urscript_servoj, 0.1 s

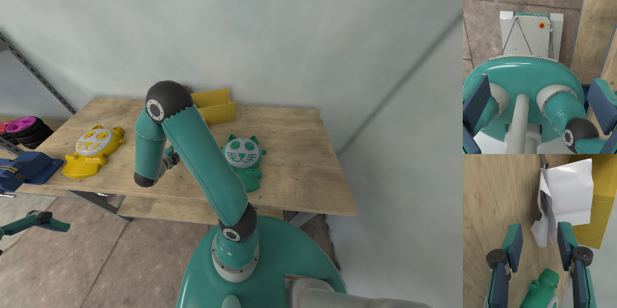R joints 17 24 132 -100 80 67, 350 -507 959, -6 -90 -43, -2 -43 90, 37. L joints -50 29 67 -13 99 50, 367 -56 1204, 0 0 -100, 0 -100 0, 96. Torso joints 528. Camera 68 -75 1498, 6 -61 -79, -100 -9 0
servoj([0.2891, 0.4123, 2.3089, -1.7452, 1.3883, 1.1712]) # right
rq_move(157) # right
servoj([-0.8789, 0.5091, 1.1691, -0.2203, 1.7315, 0.8727]) # left
rq_move(0) # left
set_torso([0.528])

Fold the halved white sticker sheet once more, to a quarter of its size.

servoj([0.3377, 0.3681, 2.3249, -1.8702, 1.2945, 1.1223]) # right
